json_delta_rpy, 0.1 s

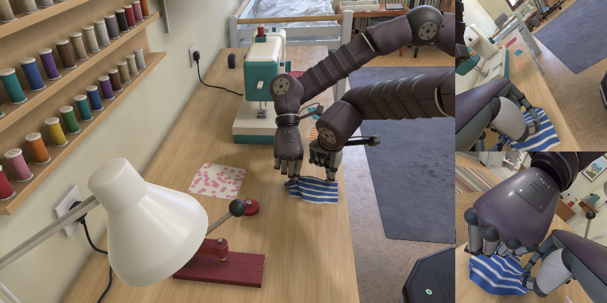R 694 36 49, -1 5 -100, -12 99 5, 0, tips 15 27 139, 16 41 139, 7 38 65, -9 37 58, -23 35 52. L 599 25 48, 0 5 -100, -12 99 5, 0, tips 15 -34 139, 16 -48 139, 7 -37 65, -10 -36 58, -22 -35 52. Camera 677 841 674, 20 -81 -55, -98 -19 -8

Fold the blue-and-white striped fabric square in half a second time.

{"right": {"position": {"x": 0.1, "y": 1.1, "z": 1.1}, "rotation": {"roll": 0.5, "pitch": 0.0, "yaw": 0.0}}, "left": {"position": {"x": -0.1, "y": 0.9, "z": 1.4}, "rotation": {"roll": 1.0, "pitch": 0.4, "yaw": 0.0}}}
